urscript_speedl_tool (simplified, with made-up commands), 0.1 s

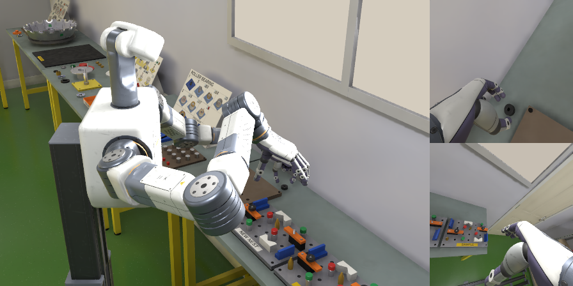R 164 672 1152, 0 100 0, 100 0 0, 96, tips 15 -12 123, 21 106 124, 4 106 125, -13 107 122, -28 104 102. L 285 1097 1857, 2 100 -1, -100 2 -1, 44, tips 15 -17 124, 24 -76 125, 6 -76 126, -10 -40 66, -22 -39 60. Base. Camera 1126, 0 44 90, 100 1 0

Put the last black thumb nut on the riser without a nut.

right: speedl(in_tool([0.000, 0.000, 0.000, 0.00, 0.00, 0.00]), a=5)
right: rq_move(0)
right: set_thumb([0.000, 0.000, 0.000])
right: set_index([0.000, 0.000, 0.000])
right: set_middle([0.000, 0.000, 0.000])
right: set_ring([0.000, 0.000, 0.000])
right: set_little([0.000, 0.000, 0.000])
left: speedl(in_tool([0.000, 0.000, 0.000, 0.00, 0.00, 0.00]), a=5)
left: rq_move(139)
left: set_thumb([0.000, 0.000, 0.000])
left: set_index([0.000, 0.000, 0.000])
left: set_middle([0.000, 0.000, 0.000])
left: set_ring([0.000, 0.000, 0.000])
left: set_little([0.000, 0.000, 0.000])
set_base([0.000, 0.000, 0.00])
